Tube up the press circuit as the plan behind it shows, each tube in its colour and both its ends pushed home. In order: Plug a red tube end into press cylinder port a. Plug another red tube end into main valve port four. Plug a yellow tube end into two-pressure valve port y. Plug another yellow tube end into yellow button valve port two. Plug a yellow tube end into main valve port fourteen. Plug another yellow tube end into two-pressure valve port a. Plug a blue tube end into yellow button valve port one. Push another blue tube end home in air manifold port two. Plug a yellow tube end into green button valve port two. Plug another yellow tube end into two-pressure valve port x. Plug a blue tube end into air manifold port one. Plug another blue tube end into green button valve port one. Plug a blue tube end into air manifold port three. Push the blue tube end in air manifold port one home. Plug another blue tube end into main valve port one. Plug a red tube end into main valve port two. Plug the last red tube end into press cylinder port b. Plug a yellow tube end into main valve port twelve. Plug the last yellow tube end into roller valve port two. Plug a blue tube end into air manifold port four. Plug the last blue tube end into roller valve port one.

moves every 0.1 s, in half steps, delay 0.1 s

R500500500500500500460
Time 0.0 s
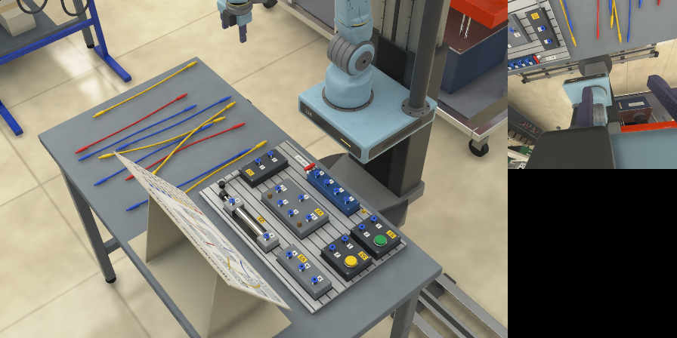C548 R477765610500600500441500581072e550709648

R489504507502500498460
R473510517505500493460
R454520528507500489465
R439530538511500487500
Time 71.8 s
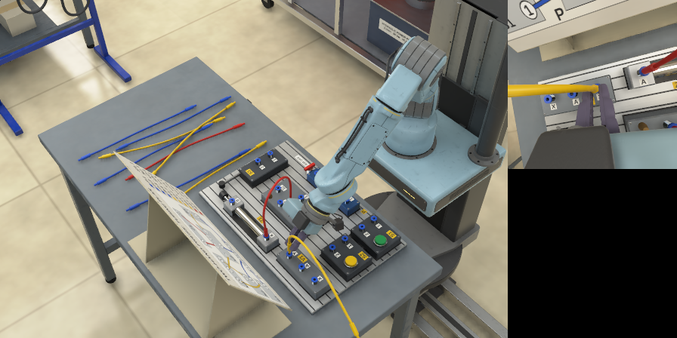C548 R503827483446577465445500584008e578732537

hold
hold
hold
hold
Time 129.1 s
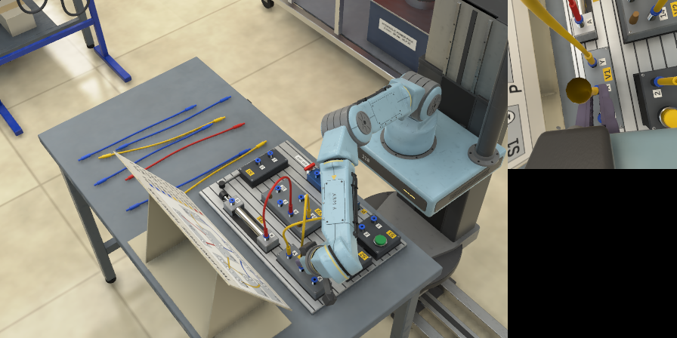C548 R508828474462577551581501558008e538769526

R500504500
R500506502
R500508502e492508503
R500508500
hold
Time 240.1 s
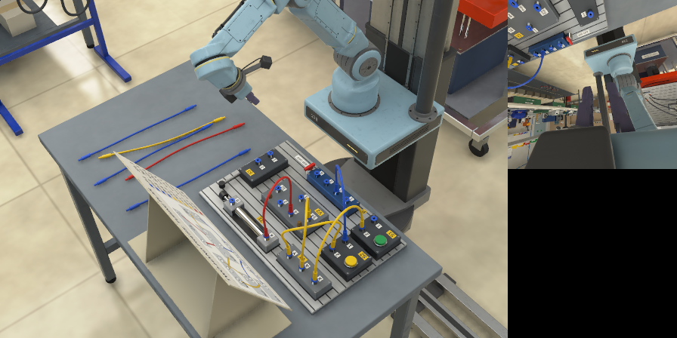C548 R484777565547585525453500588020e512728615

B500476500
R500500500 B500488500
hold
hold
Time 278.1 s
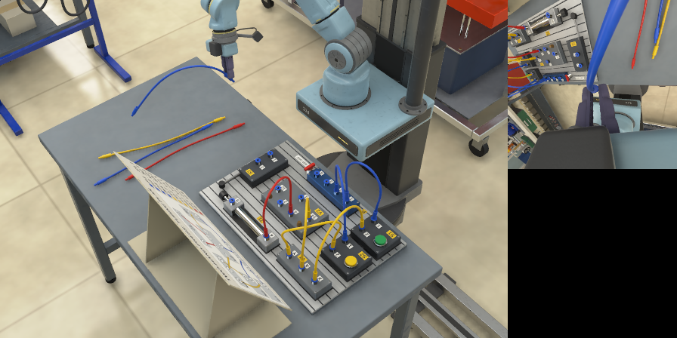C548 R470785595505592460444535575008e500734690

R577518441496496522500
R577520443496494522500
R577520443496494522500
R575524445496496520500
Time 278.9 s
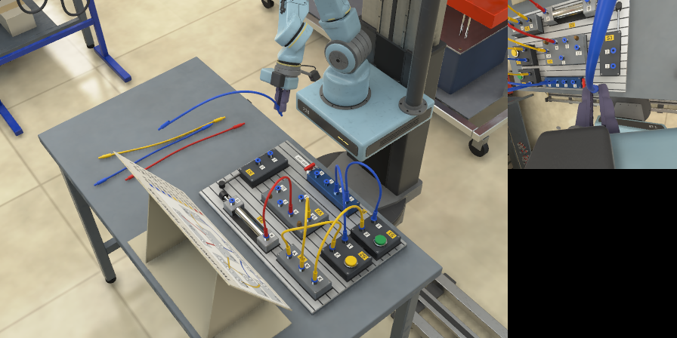C548 R505796568478587455429517568008e529713660

R557530463499496514500
R538522472499496510500
R526512481499498506500e549496467
R515506491498500504500
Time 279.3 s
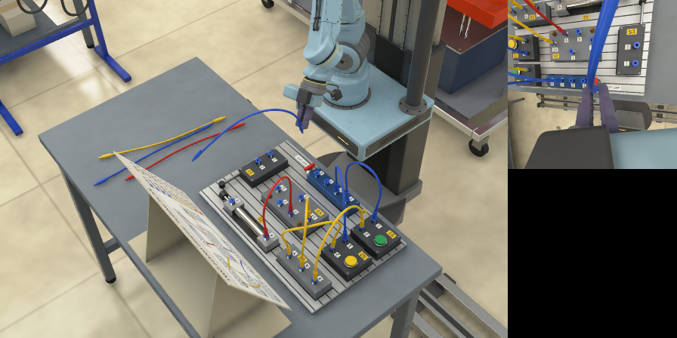C548 R516802561472584453426511566008e545710648

R513508493498500504500
R511506493
R504502498500500502500
hold
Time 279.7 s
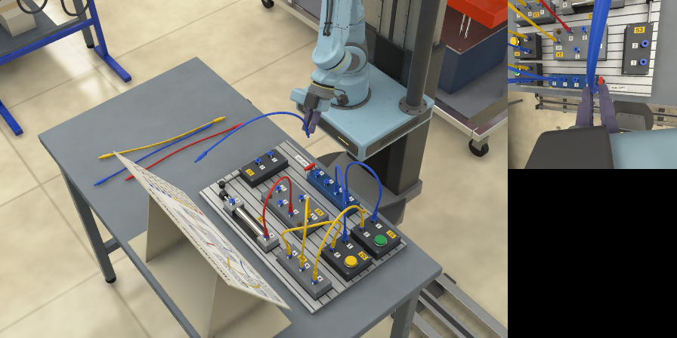C548 R519803559470583453425510566008e548710645

hold
hold
hold
hold
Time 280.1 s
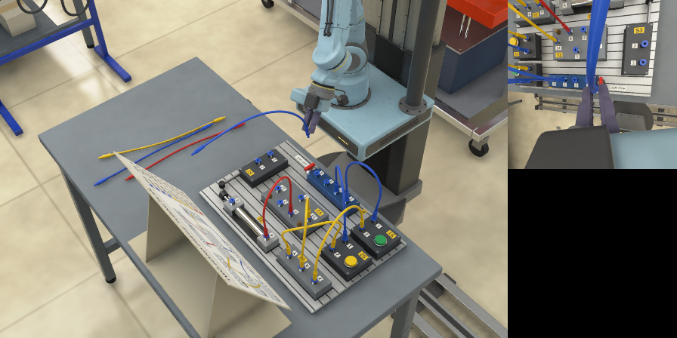C548 R519803559469582453425510566008e548710645

hold
hold
hold
hold
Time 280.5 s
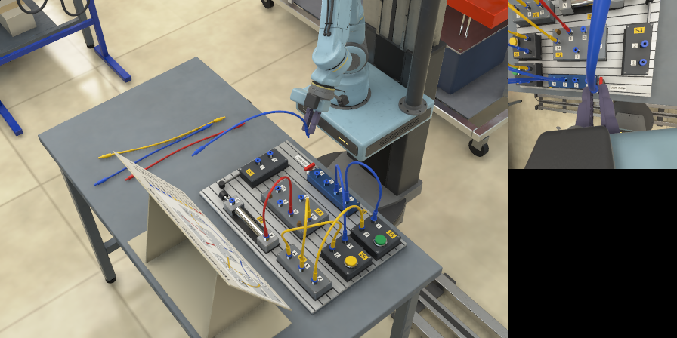C548 R519803559469582453425510566008e548710645

hold
hold
hold
hold
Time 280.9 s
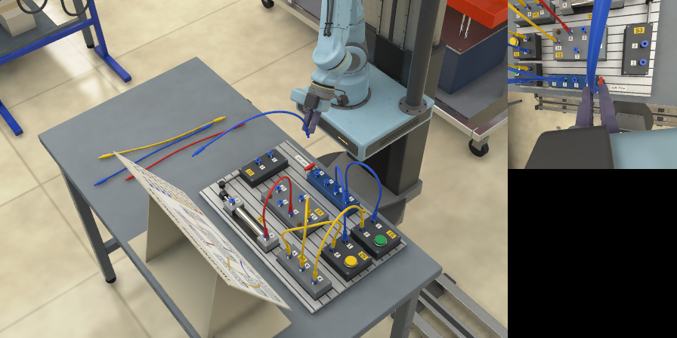C548 R519803559469582453425510566008e548710645

hold
hold
hold
hold
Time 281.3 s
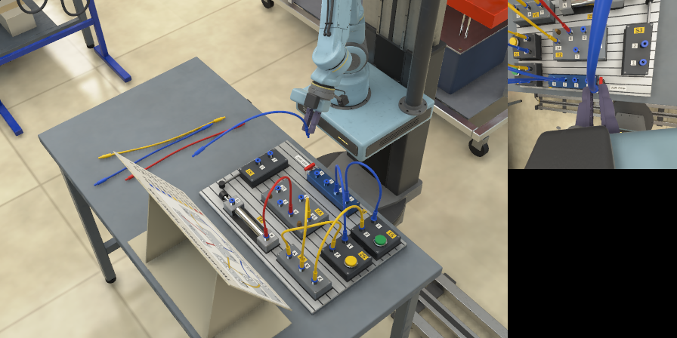C548 R519803559469582453425510566008e548710645

hold
hold
hold
hold
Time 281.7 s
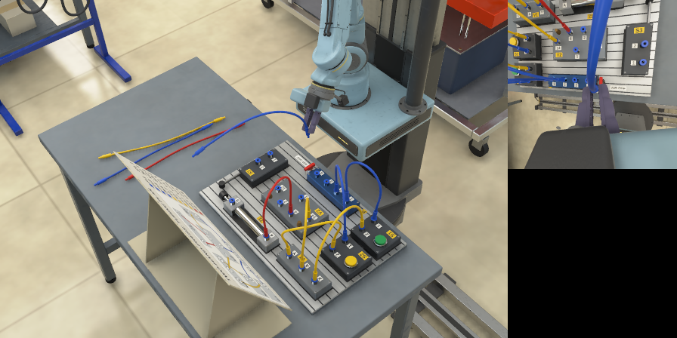C548 R519803559469582453425510566008e548710645

hold
hold
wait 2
R507506491500500502500
R515512485
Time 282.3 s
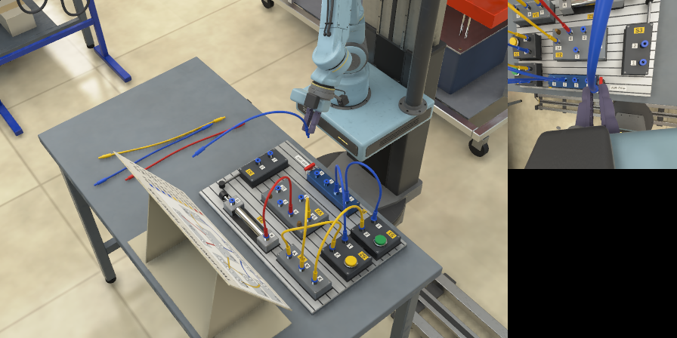C548 R519803559469582453425510566008e548710645

R518518476500502504500e447510473
R521524470499504508500e432516458
R525530466499504508500
R529536465499504508500
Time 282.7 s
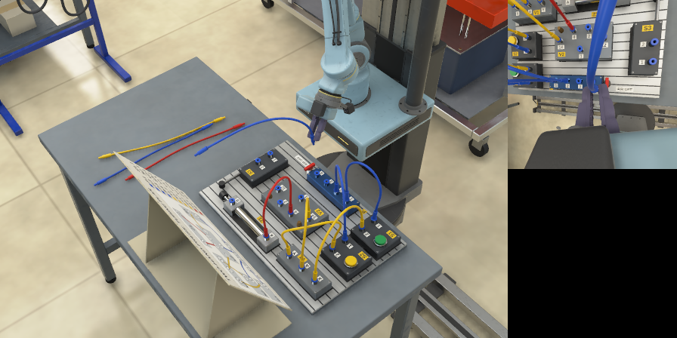C548 R524808553465581453426507567008e533713636

R529542465499504510500
R525544464499504510500
R521544468499502508500
R516546474499500506500
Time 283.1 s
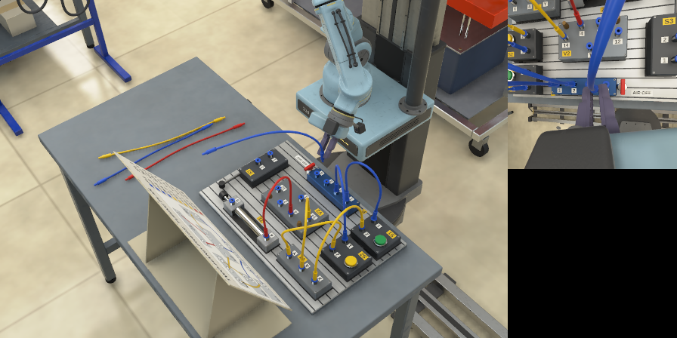C548 R529816546459579454428502569008e526719622

R508544479500500504500
R505536487500500502500
R501524494
R502510498
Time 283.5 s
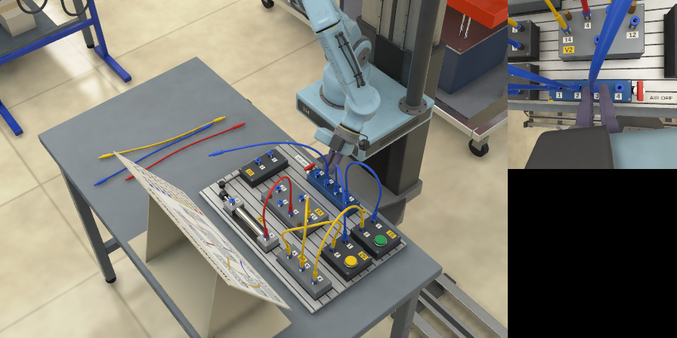C548 R531826541456577454428500569008e523726610

R500502500
hold
hold
hold
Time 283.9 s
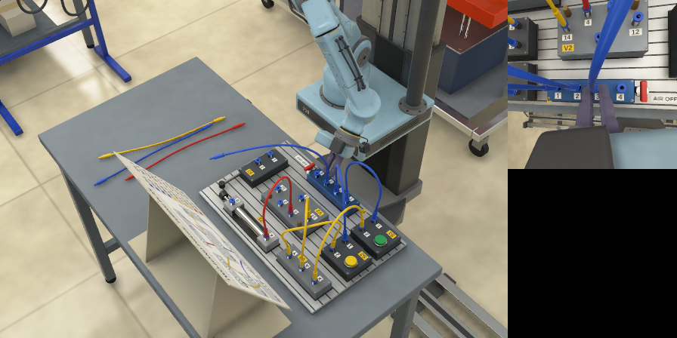C548 R531827541456577454428500569008e522726608

hold
hold
hold
hold
